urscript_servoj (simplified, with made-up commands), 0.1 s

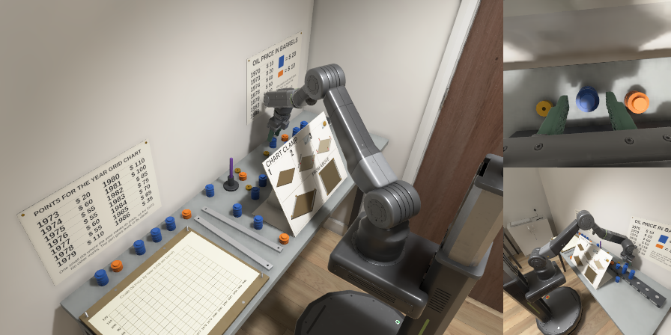R joints 25 64 52 8 50 -29, 695 -337 45, 26 -1 -97, 1 -100 1, 50. Torso joints 455. Base. Camera -81 882 1011, 46 -63 -62, -80 -60 1
servoj([0.4292, 1.1227, 0.9070, 0.1327, 0.8758, -0.5087])
rq_move(140)
set_torso([0.455])
set_base([0.000, 0.000, 0.0000])

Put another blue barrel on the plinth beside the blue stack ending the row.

servoj([0.4311, 1.1612, 0.9043, 0.1372, 0.8407, -0.5166])
set_base([0.000, 0.000, -0.0003])
